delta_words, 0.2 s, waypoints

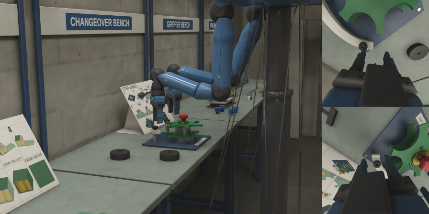R 65 433 2340, -1 100 0, 50 0 -87, 53. L -20 434 2120, 0 100 1, 32 1 -95, 52. Base. Camera 571, 0 17 99, 100 1 0

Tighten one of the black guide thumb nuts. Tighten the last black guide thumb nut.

R right 26 up 11 away 14 ccw 9 open 5 L right 9 up 11 near 28 tipnear 1 ccw 8 open 6 B500500500
